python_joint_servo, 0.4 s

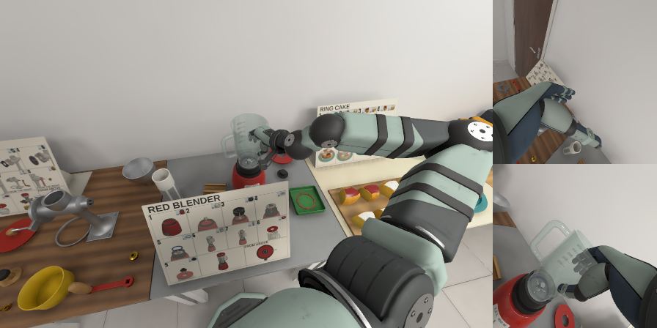R joints 145 72 45 135 50 32 -39, 491 -276 295, 37 3 -93, 93 0 37, 41, tips 13 15 104, 17 73 104, 3 63 105, -10 66 103. L joints 168 47 67 80 74 -23 30, 491 263 693, 55 -77 -33, -70 -64 32, 81, tips 13 10 103, 18 -89 104, 3 -89 105, -11 -90 102. Torso joints 798. Base. Head -28 49. Camera 121 -38 708, 58 -31 -75, -48 -88 0
right.servo_j([2.526, 1.265, 0.789, 2.354, 0.878, 0.563, -0.673])
right.gripper.move(0.041)
right.move_thumb(0.013, 0.015, 0.104)
right.move_index(0.017, 0.073, 0.104)
right.move_middle(0.003, 0.063, 0.105)
right.move_ring(-0.010, 0.066, 0.103)
left.servo_j([2.927, 0.828, 1.176, 1.394, 1.283, -0.406, 0.530])
left.gripper.move(0.081)
left.move_thumb(0.013, 0.010, 0.103)
left.move_index(0.018, -0.089, 0.104)
left.move_middle(0.003, -0.089, 0.105)
left.move_ring(-0.011, -0.090, 0.102)
torso.move(0.798)
base.move(0.000, 0.000, 0.000)
head.move(-0.497, 0.849)

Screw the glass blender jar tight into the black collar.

right.servo_j([2.550, 1.261, 0.797, 2.350, 0.903, 0.538, -0.657])
right.gripper.move(0.040)
right.move_thumb(0.013, 0.013, 0.104)
right.move_index(0.018, 0.066, 0.105)
right.move_middle(0.003, 0.066, 0.105)
right.move_ring(-0.010, 0.066, 0.102)
head.move(-0.495, 0.849)
